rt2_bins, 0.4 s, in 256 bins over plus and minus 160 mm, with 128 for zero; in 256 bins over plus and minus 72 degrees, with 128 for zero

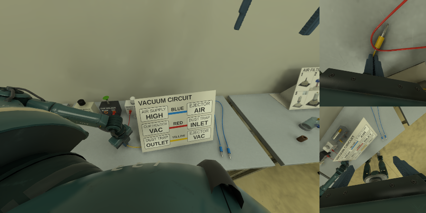R 451 -69 562, 0 0 -100, 0 -100 0, 110. L 274 322 15, 3 2 -100, 99 -14 3, 3. Base. Head 24 46. Camera 103 33 602, 64 28 -72, 40 -92 0

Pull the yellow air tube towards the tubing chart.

0 128 128 128 128 128 128 0 119 104 128 128 126 109 255 128 128 128 128 128
